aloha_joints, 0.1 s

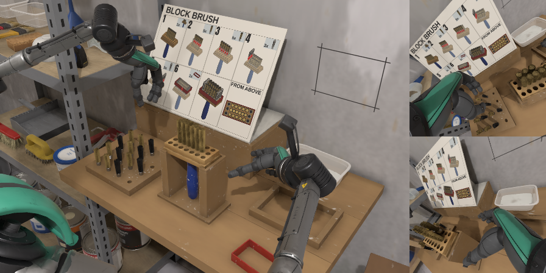R joints 57 47 -44 76 -71 55 -158, 615 -166 147, -19 86 -47, 98 13 -17, 96, tips 15 -12 123, 21 106 124, 4 106 125, -13 107 122, -28 104 102. L joints 88 32 -61 94 55 -96 54, 582 107 240, -10 -1 -100, -99 -6 10, 26, tips 15 -26 124, 24 -67 126, 6 -67 125, -10 -40 66, -21 -39 59. Torso joints 231. Base. Camera -27 -575 692, 66 54 -53, 63 -78 -1
[1.540, 0.566, -1.071, 1.634, 0.965, -1.683, 0.939, 0.27, 0.015, -0.026, 0.124, 0.024, -0.067, 0.126, 0.006, -0.067, 0.125, -0.010, -0.040, 0.066, -0.021, -0.039, 0.059, 1.000, 0.819, -0.762, 1.322, -1.233, 0.955, -2.752, 1.00, 0.015, -0.012, 0.123, 0.021, 0.106, 0.124, 0.004, 0.106, 0.125, -0.013, 0.107, 0.122, -0.028, 0.104, 0.102, 0.231, 0.000, 0.000, 0.000]

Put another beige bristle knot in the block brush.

[1.442, 0.706, -1.061, 1.769, 0.946, -1.609, 0.930, 0.27, 0.015, -0.027, 0.124, 0.024, -0.067, 0.126, 0.006, -0.068, 0.125, -0.010, -0.040, 0.066, -0.021, -0.039, 0.059, 1.000, 0.817, -0.762, 1.319, -1.232, 0.955, -2.755, 1.00, 0.015, -0.012, 0.123, 0.021, 0.106, 0.124, 0.004, 0.106, 0.125, -0.013, 0.107, 0.122, -0.028, 0.104, 0.102, 0.231, 0.000, 0.000, 0.000]
